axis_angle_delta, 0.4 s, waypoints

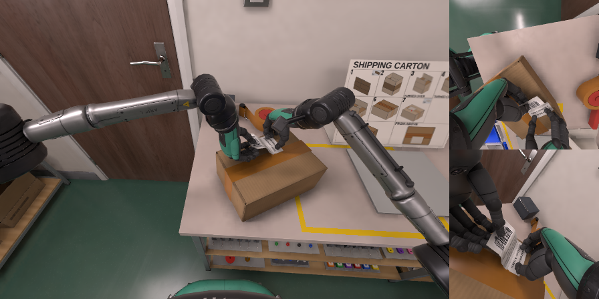R 502 -148 952, 2 1 -100, 91 42 3, 30, tips 15 24 124, 21 69 125, 4 70 125, -13 70 122, -27 72 109. L 469 -76 981, 38 -79 -48, 28 -40 87, 0, tips 15 -46 123, 21 -57 125, 5 -59 126, -12 -55 122, -28 -56 109. Base. Head 0 45. Camera 109 0 1358, 66 0 -75, 0 -100 0

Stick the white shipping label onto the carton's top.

right position: 0.0 0.0 -0.7; gripper: 3.0; thumb: 0.0 0.1 0.0; index: 0.0 0.0 0.0; middle: 0.0 0.0 0.0; ring: 0.0 0.1 0.0; little: 0.0 0.0 0.0
left position: 0.0 0.1 -0.3; gripper: 0.0; thumb: 0.1 -0.9 -0.4; index: 0.0 0.8 -0.3; middle: 0.0 0.3 -0.1; ring: 0.1 0.1 0.0; little: 0.0 0.0 0.0
base: 0.0 0.0 0.0
